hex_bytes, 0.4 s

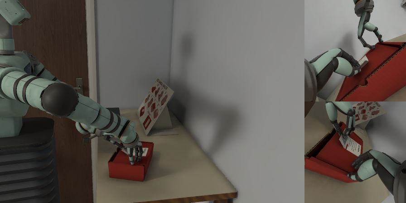R -55 527 932, 0 100 0, 46 0 89, 21, tips 12 23 104, 18 56 105, 4 55 105. L -109 520 1037, 57 82 -9, -81 58 13, 0, tips 12 -34 104, 17 -43 104, 3 -44 104. Base. Camera 610, 1 28 96, 100 -3 0

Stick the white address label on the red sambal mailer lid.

7FC802804800800800C2F80180E7FE8008008008008008007F67E780E6E48047FEFFF7ED86A8328087CA81D7FD7F180A800800800
